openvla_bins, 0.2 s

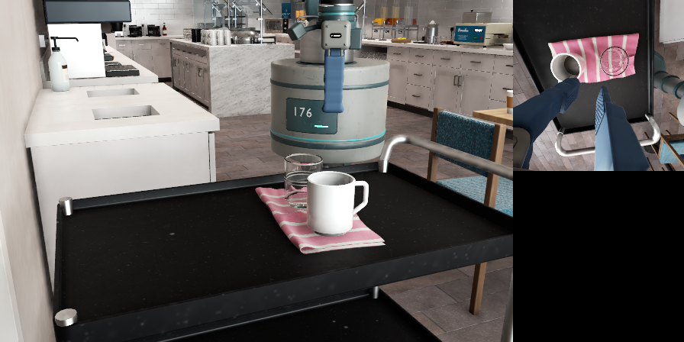R 140 -121 900, 1 95 30, 14 -30 94, 32. Camera 1215, -1 -95 -30

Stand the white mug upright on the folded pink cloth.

128 127 127 128 128 128 91
